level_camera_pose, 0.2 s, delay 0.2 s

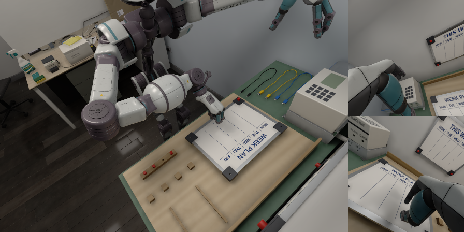R 78 784 611, 2 100 -1, 59 -2 -80, 11, tips 22 36 153, 23 80 155, 9 55 91. L 357 370 640, 0 100 -1, -78 0 62, 119, tips 22 14 152, 30 -130 154, 6 -130 154. Base. Camera 891, -13 76 64, 98 18 0
R520696403502600499559498420011t500500500i500500500m500500500 L589593410500600499422500562119t500500500i500500500m500500500 B500500500

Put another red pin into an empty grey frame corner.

R498697388501600500559499420011m500499502 L589593410500600500422500562119
